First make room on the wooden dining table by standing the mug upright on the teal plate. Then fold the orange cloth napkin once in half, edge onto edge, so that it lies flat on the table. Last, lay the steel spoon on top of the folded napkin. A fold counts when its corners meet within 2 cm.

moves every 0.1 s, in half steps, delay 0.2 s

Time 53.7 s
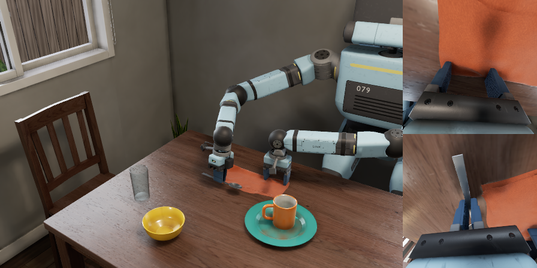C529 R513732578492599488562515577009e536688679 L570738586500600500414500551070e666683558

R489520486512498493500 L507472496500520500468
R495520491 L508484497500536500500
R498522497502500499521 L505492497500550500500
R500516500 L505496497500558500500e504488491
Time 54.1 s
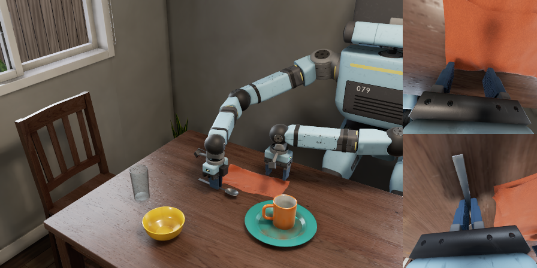C529 R509736573500600500561500579009e539688668 L571731585500600500420500560051e666680555

R500504500 L507498496500562500500
L507498493500562500500
R500498500 L506500494500560500500
R500480500 L507500496500562500500
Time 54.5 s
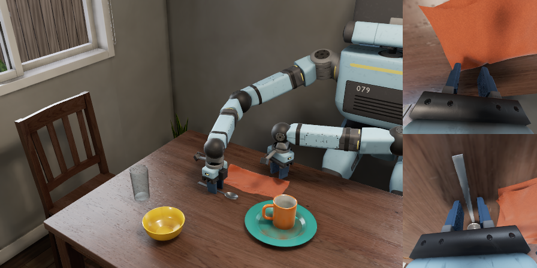C529 R509739573501600500561499579030e540689668 L572730584500600500455500589036e668679553

R502460503500500500506 L507498496500562500500e504490491
R513446520501498502500 L509498495499560498500e502486492
R525446541500494500500 L509500495499560498500
R536466562500492500500e480488578 L509500495500558500500
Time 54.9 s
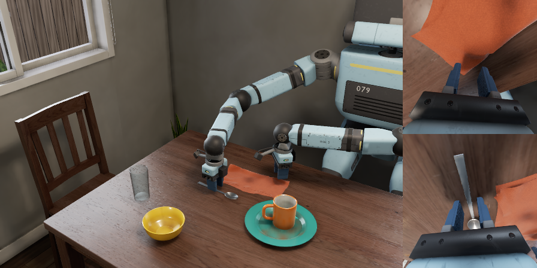C529 R510733574500600500561500579030e538686671 L574730583500600500501500600036e669677551

R546490578500490500500e482494589 L507500493500554500500
R549500583502488499500e487496593 L504500495500542500500
R549504583501488497500 L502500499500528500500
R549510580501490497500 L502500499500514500500
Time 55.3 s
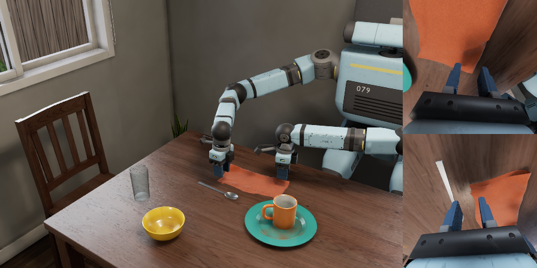C529 R518727588499600500556500583036e534684689 L575730582500600500542500591036e670676549

R544514574502494499500
R532516555502496499500
R522516536
R512512519
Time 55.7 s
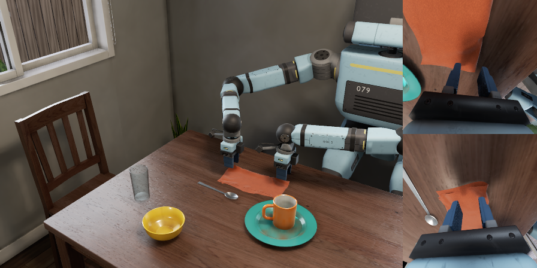C529 R528728604499600500550500586036e534684705 L576730581500600500551500586036e670676549

hold
hold
hold
R500510500500498500500 L501510502
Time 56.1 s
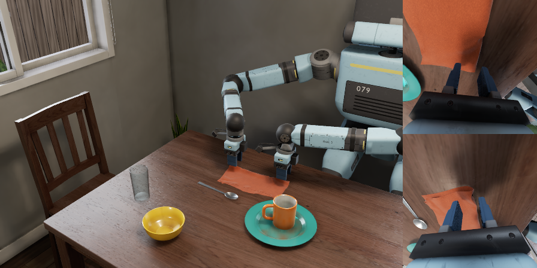C529 R530730608500600500550500587036e534684708 L576730581500600500550500586036e670676549

R499530503498496501500 L504530502
R500544504499496498500 L504542502
R499542503 L500542500
R500530500500498500500 L500526500
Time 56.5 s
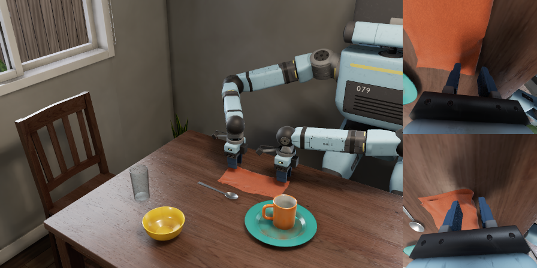C529 R530736608500600500548500588036e535686708 L576736582500600500550500586036e670679550

R500516500 L500510500
R503510501500500500500
R503508501 L500506500
R500506500502500499491 L500506500502500499491
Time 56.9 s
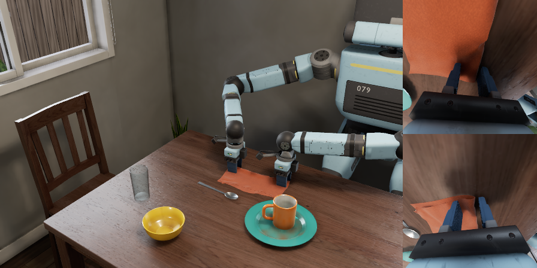C529 R530739608499600499548501588036e535687708 L576739582500600500550501586036e670681550

hold
hold
hold
hold
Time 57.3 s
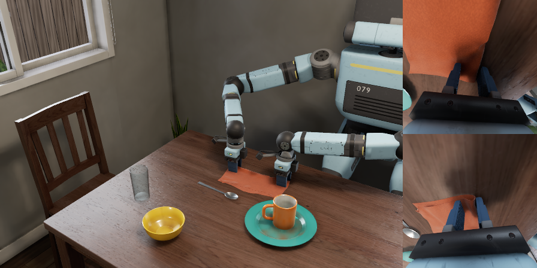C529 R530739608499600500548501588027e535687708 L576739582500600500550500586036e670681550

hold
R501508502501500497490 L500506500500500500490
hold
R501506502 L500506500502500499497
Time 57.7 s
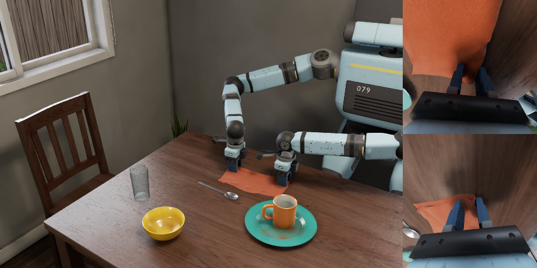C529 R530739608500600499548501588017e535687708 L576739582499600499550501586017e670681550

hold
R500508500502500499491 L500506500502500499493
R500508500502500499491 L500506500500500500493
R501506502502500499495
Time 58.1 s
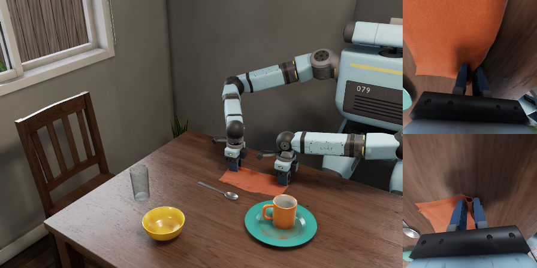C529 R530739608500600499547501588007e535687708 L576739582500600500550500586007e670681550

hold
R498508501
hold
hold
